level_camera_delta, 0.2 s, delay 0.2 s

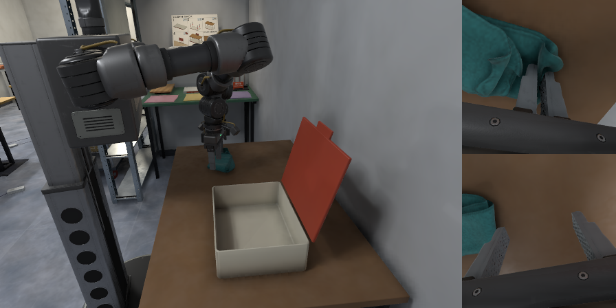R -71 452 900, 0 100 0, -21 0 -98, 76. L -66 530 1166, 1 100 0, -18 0 98, 6. Base. Camera 546, -1 43 90, 100 3 0

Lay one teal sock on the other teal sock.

R500500500 L500497498499500500499
